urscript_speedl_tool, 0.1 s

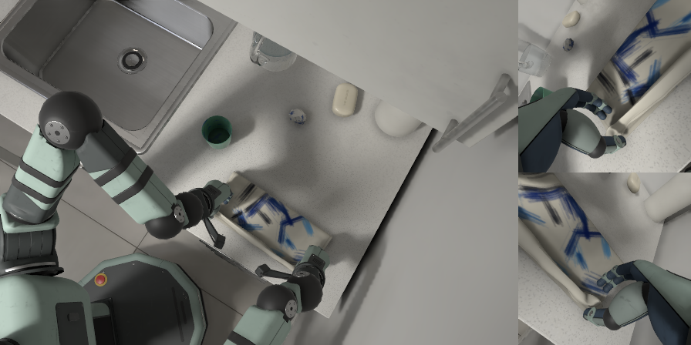R 101 1032 53, -12 98 -18, 55 22 81, 36, tips 12 15 105, 20 63 105, 5 64 105, -8 33 55. L -97 1032 189, -12 98 -17, -55 -20 -81, 36, tips 13 -15 104, 20 -64 105, 5 -64 105, -8 -34 55. Camera 1963, 0 97 26, 100 0 0

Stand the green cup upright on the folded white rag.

speedl(in_tool([0.000, -0.008, -0.001, 0.00, 0.00, 0.00]), a=5) # right
rq_move(139) # right
set_thumb([0.000, 0.000, 0.000]) # right
set_index([0.000, 0.000, 0.000]) # right
set_middle([0.000, 0.000, 0.000]) # right
set_ring([0.000, 0.000, 0.000]) # right
speedl(in_tool([0.000, 0.012, -0.009, 0.00, 0.00, 0.00]), a=5) # left
rq_move(141) # left
set_thumb([0.000, 0.000, 0.000]) # left
set_index([0.000, 0.000, 0.000]) # left
set_middle([0.000, 0.000, 0.000]) # left
set_ring([0.000, 0.000, 0.000]) # left
